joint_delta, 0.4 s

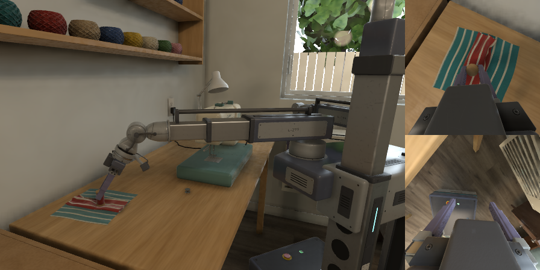R joints 0 2 8 0 -90 0, 459 -171 10, 0 0 -100, 0 -100 0, 80. L joints 79 129 104 0 -58 0, 192 915 45, 10 52 -85, 98 -19 0, 26. Torso joints 509. Camera -635 917 436, 89 -39 -24, -40 -92 2

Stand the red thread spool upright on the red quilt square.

L499500500500500501524
